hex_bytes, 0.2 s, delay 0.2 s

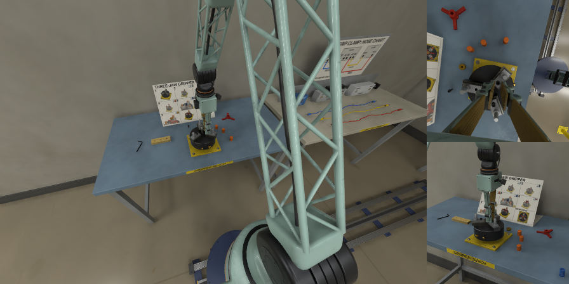R -39 597 642, 0 100 1, 32 0 -95, 19. Camera 745, 0 74 67, 100 0 0

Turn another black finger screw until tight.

7FF7F58097FB7FE908FF5
